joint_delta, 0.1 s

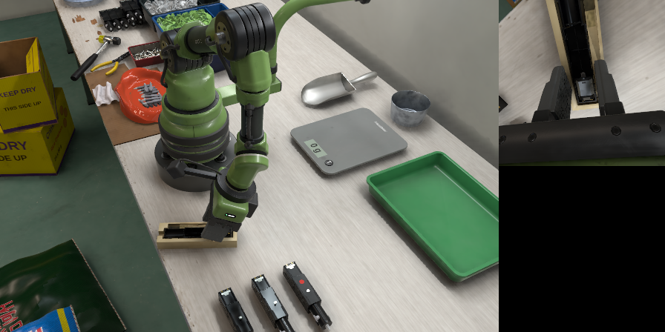R joints -3 55 128 119 -25 12, 211 -48 38, -16 -35 -92, -91 42 0, 29. Camera 755 -231 696, -67 32 -67, 43 90 -1

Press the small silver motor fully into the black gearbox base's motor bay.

R499497502504499497500
